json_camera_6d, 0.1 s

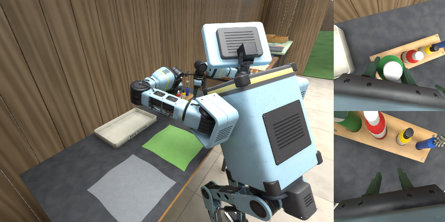R 204 -125 1234, -9 83 56, 11 -55 83, 45. L 27 -108 1186, -15 55 82, 93 -21 31, 51. Base. Camera 646, -3 -86 -51
{"right": {"position": [0.204, -0.125, 1.234], "rotation": [-0.989, -0.140, 0.041, 0.112, -0.547, 0.829], "gripper": 0.045}, "left": {"position": [0.027, -0.108, 1.186], "rotation": [-0.340, -0.806, 0.484, 0.929, -0.207, 0.308], "gripper": 0.051}, "base": [0.000, 0.000, 0.000]}

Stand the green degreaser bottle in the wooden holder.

{"right": {"position": [0.204, -0.125, 1.234], "rotation": [-0.989, -0.140, 0.041, 0.112, -0.547, 0.829], "gripper": 0.045}, "left": {"position": [0.028, -0.093, 1.193], "rotation": [-0.340, -0.806, 0.485, 0.929, -0.207, 0.308], "gripper": 0.042}, "base": [0.000, 0.000, 0.000]}
